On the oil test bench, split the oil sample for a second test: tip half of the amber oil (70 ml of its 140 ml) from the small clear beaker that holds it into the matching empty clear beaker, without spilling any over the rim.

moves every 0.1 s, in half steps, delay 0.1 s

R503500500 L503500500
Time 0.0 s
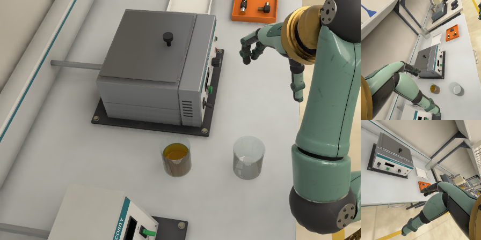C553 R577631397500600500444500583081t513490603i518589604m503590605e643589398 L523613348500600500556500417080t513510603i518411604m503411605e531613298

L500506497503496500500
L493516497507492498500
R504500498 L482528493512488494500
L475536490517482491500
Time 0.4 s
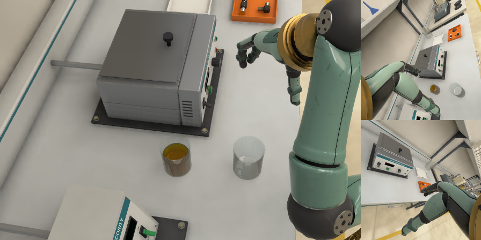C553 R577631397500600500444500583081t513490603i518589604m503590605e643589397 L521615348501600504560502420080t513510603i518411604m503411605e530615297

L468542489520478491500
L460548489520476491500
L459550488520474491500
L460550489522474489500
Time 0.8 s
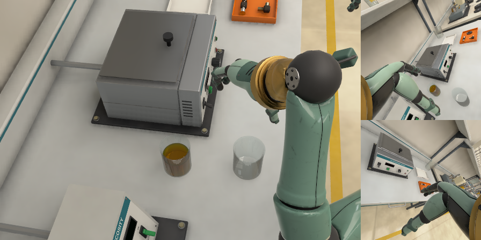C553 R577631396500600500444500583081t513490603i518589604m503590605e643589397 L512626346507598520573508432080t513510603i518411604m503411605e528628291

L463550488522474489500
L463552488520474491500e517560472
L465550490520474491500
L466548488523474490500
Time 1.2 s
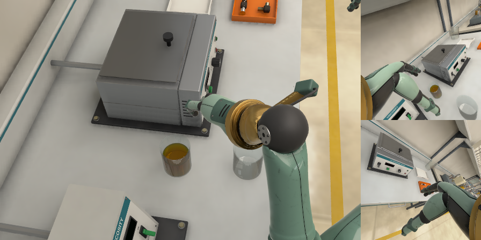C553 R577631397500600500444500583081t513490603i518589604m503590605e644589398 L503637344509592537586512450080t513510603i518411604m503411605e530642286

L465548490523476490500
L463552488522476489500
L465552490522474489500
L466552491520474491500
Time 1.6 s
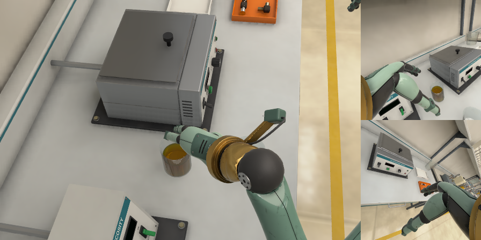C553 R577631397500600500444500583081t513490603i518589604m503590605e644589398 L495648343508583555594511469080t513510603i518411604m503411605e536653282

L467556494520474491500
L470564496523474490500
L473570499523474490500
L475576503520476491500
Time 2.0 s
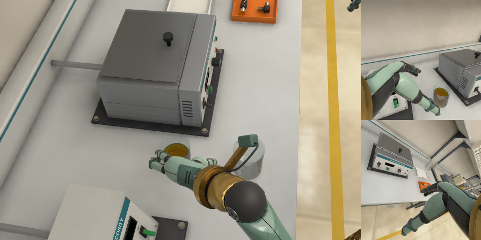C553 R577631397500600500444500583081t513490603i518589604m503590605e644589398 L487661342502572569599507490080t513510603i518411604m503410605e543662280

L483574509516478492500
L490564515513482493500
L498548516511488496500e510514503
L500536513507492498500e506504499
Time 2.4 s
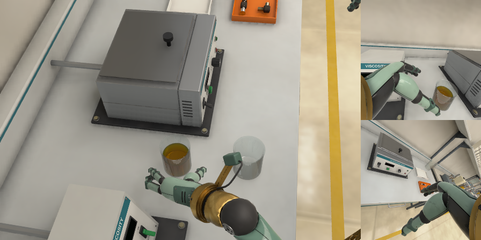C553 R577631397500600500444500583081t513490603i518589604m503590605e644589398 L482676345495563577600501505080t513510603i518411604m503410605e548670280

L501522506e502502501
hold
L503500500
hold
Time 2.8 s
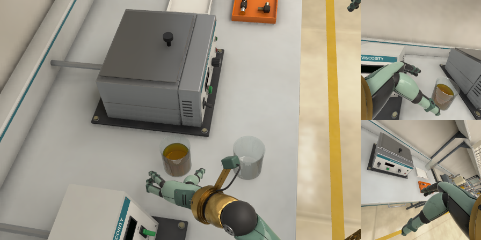C553 R577631397500600500444500583081t513490603i518589604m503590605e643589398 L482680346494562578600500507080t513510603i518411604m503410605e549671280

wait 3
L506496499
hold
hold
L504500501
L503508510
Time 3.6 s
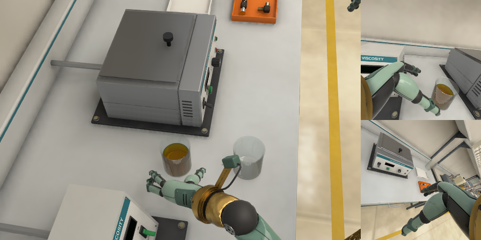C553 R577631397500600500444500583081t513490603i518589604m503590605e643589398 L482680346494562578600500507080t513510603i518411604m503410605e549671280

L500518523e488496506
L497530536e480492509
L495538547e474498520
L496538550e471496523
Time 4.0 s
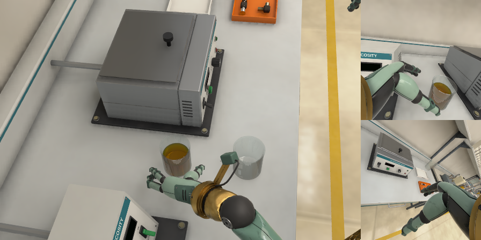C553 R577631397500600500444500583081t513490603i518589604m503590605e643589398 L481684351494562578600500507080t513510603i518411604m503410605e547670281

L495536547e470490522
L497532539e473492522
L501524531e477496520
L503516522e485498516
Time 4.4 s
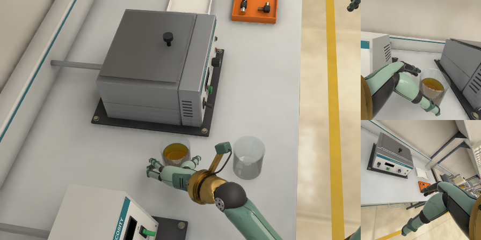C553 R577631397500600500444500583081t513490603i518589604m503590605e643589398 L480692362494562578600500507080t513510603i518411604m503410605e541669286

L503510515e490498513
L505506507e494498508
hold
hold
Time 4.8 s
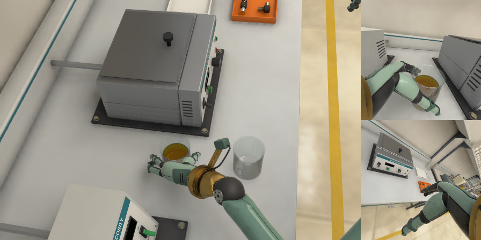C553 R577631397500600500444500583081t513490603i518589604m503590605e644589398 L480695366494562578600500508080t513510603i518411604m503410605e539669288

hold
L504498501t500495501i500505501m500505500
L507498501
Lt500495501i500506501m500505500
Lt500494500i500505500m500505500
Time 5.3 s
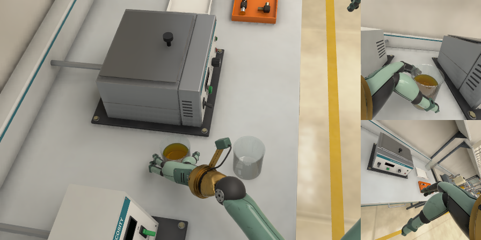C553 R577631397500600500444500583081t513490603i518589604m503590605e644589398 L480695366494562578600500507078t513506604i518416605m504415605e539669288

Lt500495500i500505500m500505500
Lt500495500i500504500m500505500
Lt500495500i500504500m500505500
Lt500495500i500504500m500505500
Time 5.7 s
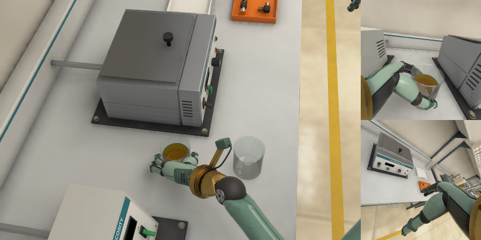C553 R577631397500600500444500583081t513490603i518589604m503590605e644589398 L480695366494562578600500507066t513500604i518422606m504421605e540669288

Lt499500500i500504500m500505500
Lt500501500i500499500m500505500
Lt500493500i500503500m500501500
Lt501479499i500511500m500504499
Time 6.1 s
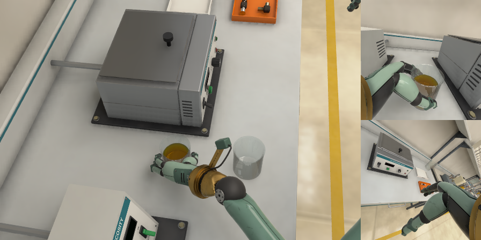C553 R577631397500600500444500583081t513490603i518589604m503590605e643589398 L480695366494562578600500507063t513500604i518424605m504425605e540669288

Lt502467496i500519499m500508499
Lt502466495i499521499m500511499
Lt502466494i499523497m500513498
Lt502467494
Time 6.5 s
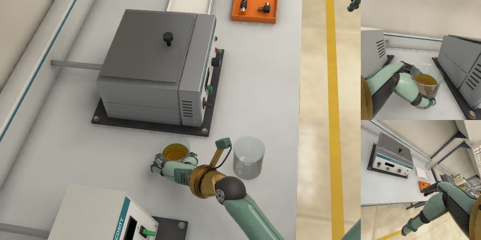C553 R577631397500600500444500583081t513490603i518589604m503590605e644589398 L480695366494562578600500507058t513495604i518425605m503424605e540669288

Li499523498
Li499522498
hold
hold
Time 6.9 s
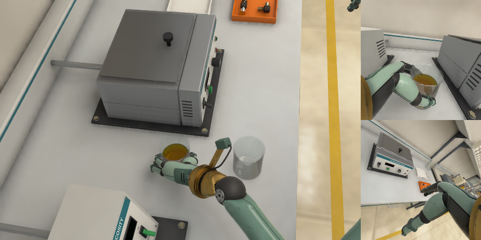C553 R577631397500600500444500583081t513490603i518589604m503590605e644589398 L480695366494562578600500507058t513495604i518425605m503425605e540669288

L504486498
L505472497e489478491
L507458495e481458485
L509444495500502500500e482450483
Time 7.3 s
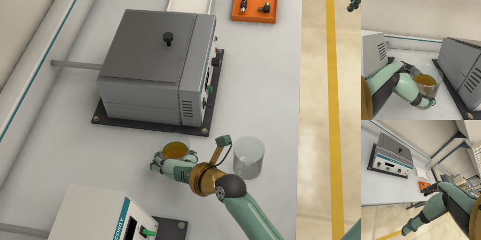C553 R577631397500600500444500583081t513490603i518589604m503590605e644589398 L480692365494562578600500508058t512495604i517425605m503425605e539667287

L517430491500510500500e491450480
L528428487500520500500e500458477
L535444482500530500500e509474476
L536462477500536500500
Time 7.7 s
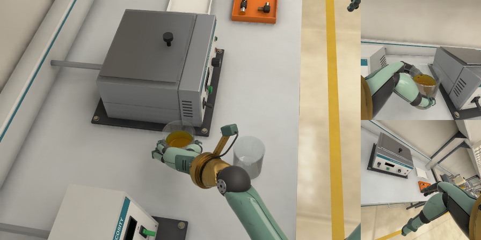C553 R577631397500600500444500583081t513490603i518589604m503590605e644589398 L485678363503562578600500497058t512495604i517425605m503425605e537658282

L538474474496536502500
L544482474490536503500
L550484473486536504500
L550484473482534506500
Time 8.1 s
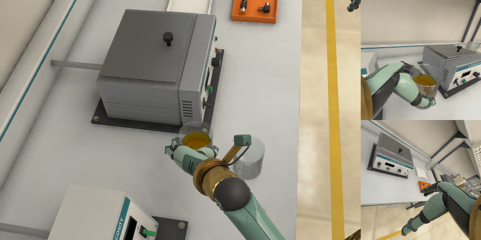C553 R577631396500600500444500583081t513490603i518589604m503590605e644589398 L494673357522566571596500470057t512495604i517425605m503425605e541656278

L547486473479532507500
L546486475477530507500
L543488478478526505500
L541490481481522505500
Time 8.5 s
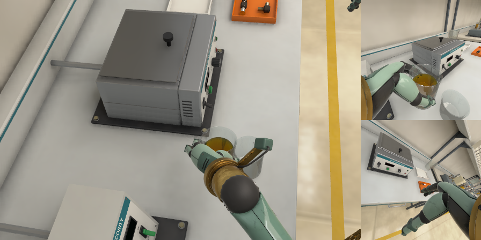C553 R577631397500600500444500583081t513490603i518589604m503590605e644589398 L504670351533578553586498450057t512495604i517425605m503425605e543655276

L535494485483518505500
L531496487485516506500
L524498489489512504500
L517498491493508502500
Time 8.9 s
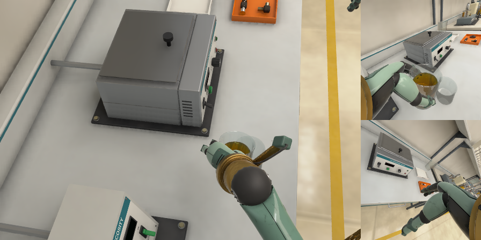C553 R577631397500600500444500583081t513490603i518589604m503590605e644589398 L511669348536585539579494439057t513495604i517425605m503425605e543654276

hold
L504500498497502500500
hold
L503498500
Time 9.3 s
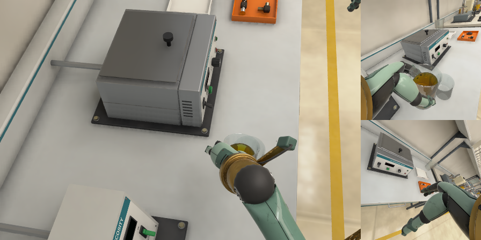C553 R577631397500600500444500583081t513490603i518589604m503590605e644589398 L512670347536586535577493437057t513495604i517425605m503425605e543654276

L504498501
L506504502493500505500
L506512505485500509500
L505518509479500514500
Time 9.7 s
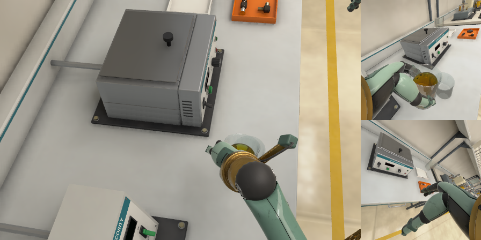C553 R577631397500600500444500583081t513490603i518589604m503590605e644589398 L512671347534588532578492437057t513495604i517425605m503425605e543654276

L504520514473500517500
L504520511471500518500
L507518508472500516500
L508512506473500514500
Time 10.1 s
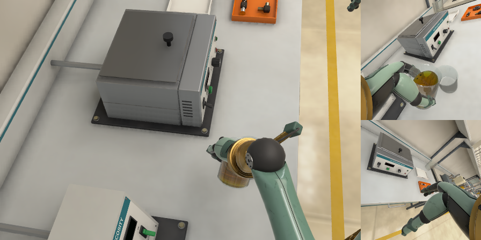C553 R577631397500600500444500583081t513490603i518589604m503590605e644589398 L512676349523596513579489439057t513495604i517425605m503425605e538649278

L508508506477500513500
L506506505481502511500
L505502504484500508500
L503500502487500507500
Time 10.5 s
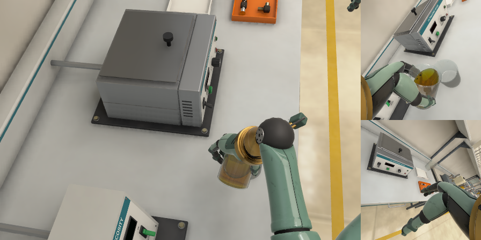C553 R577631397500600500444500583081t513490603i518589604m503590605e644589397 L513678350515599496580486441057t513495604i518425605m503425605e533644283

L504498501491500505500
L504496501492500504500
L504496501492500504500
L504496501491500505500
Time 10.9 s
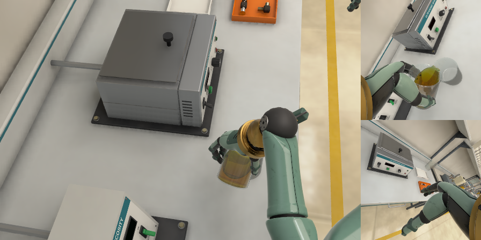C553 R577631397500600500444500583081t513490603i518589604m503590605e644589397 L513678350511599489580484443057t513495604i518425605m503425605e530642286

L504496501492500507500
L504496501493500505500
L504496501492500504500
L504498501491500505500
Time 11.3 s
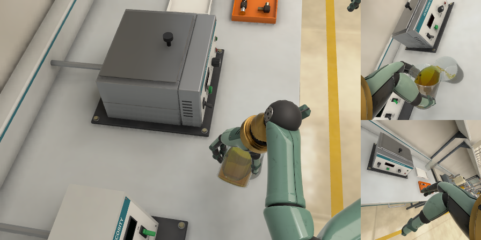C553 R577631397500600500444500583081t513490603i518589604m503590605e644589397 L513677350508598483581484444057t513495604i518425605m503425605e529640289

L504498501491500505500
L504496501492500504500
L503494500492500504500
L503494500491500505500
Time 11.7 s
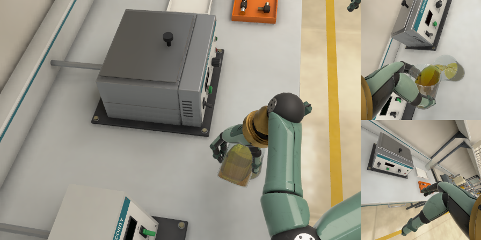C553 R577631397500600500444500583081t513490603i518589604m503590605e644589397 L513677350504597476581482445057t513495604i518425605m503425605e527638292

L504496501491500505500
L506496499492500504500
L504496501493502505500m502513499
L504498501493500505500
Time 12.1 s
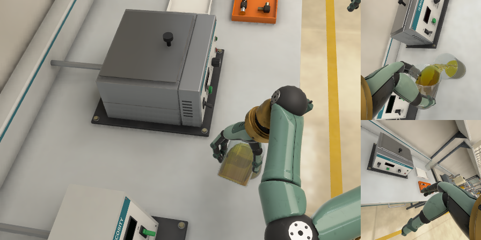C553 R577631397500600500444500583081t513490603i518589604m503590605e644589397 L513676350501595469582482446057t513495604i518425605m503425605e525636295

L504498501491500505500
L504498501492500504500
L504498501493500502500
L503498500495500503500
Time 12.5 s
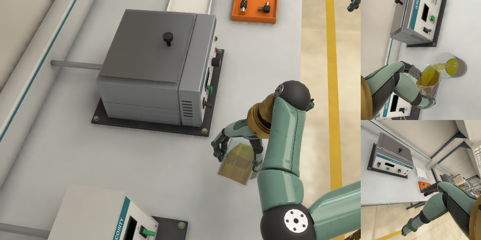C553 R577631397500600500444500583081t513490603i518589604m503590605e644589397 L513676350498593464583481447057t513495604i518425605m504425605e524634298

L502498501
L503498500499500502500
hold
hold
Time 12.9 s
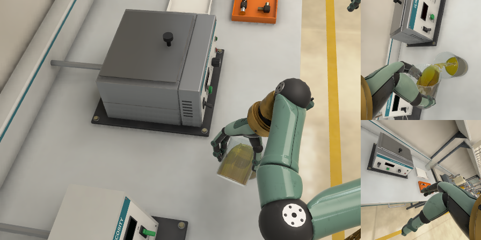C553 R577631397500600500444500583081t513490603i518589604m503590605e643589397 L513676351497592462583481447057t513495604i518425605m504425605e524633300

hold
hold
hold
L503500500505500497500
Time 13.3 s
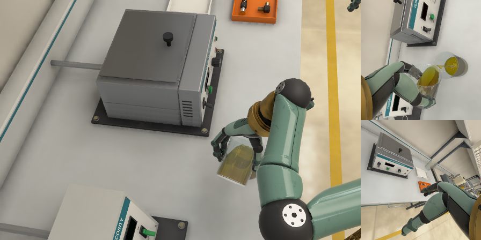C553 R577631397500600500444500583081t513490603i518589604m503590605e643589397 L513676351497592462583481447057t513495604i518425605m504425605e524633300

L502500497513500493500
L502502494522500489500
L501504493527500486500
L499504494530500485500
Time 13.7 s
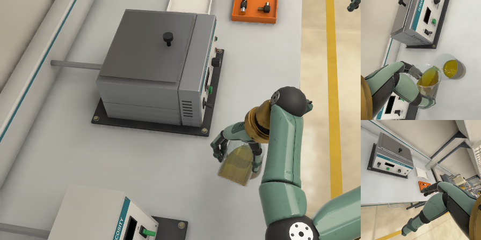C553 R577631397500600500444500583081t513490603i518589604m503590605e643589397 L513677350503596473581482445057t513495604i518425605m504425605e525636295

L499504494532500485500
L501502496530500485500
L501496496527500486500
L502492494526500487500
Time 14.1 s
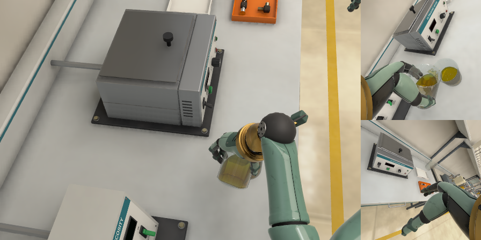C553 R577631396500600500444500583081t513490603i518589604m503590605e644589397 L512678350515599496580486441057t513495604i518425605m504425605e532643285

L499488492526500487500
L497484490526500487500
L496480492526500487500
L496476492524500486500
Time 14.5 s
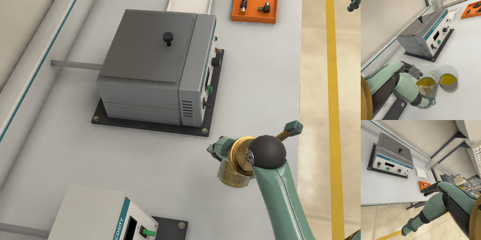C553 R577631397500600500444500583081t513490603i518589604m503590605e644589398 L512675349525596516578490439057t513495604i518425605m504425605e537649279

L496474489524500486500
L497480490519500489500
L499486494513500493500
L502492497508500496500
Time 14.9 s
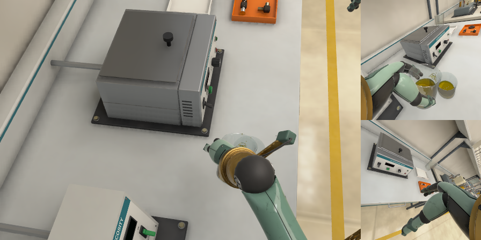C553 R577631397500600500444500583081t513490603i518589604m503590605e644589398 L511670348533589531577493437057t513495604i518425605m504425605e541652277

hold
hold
hold
Lt503467494m500513499
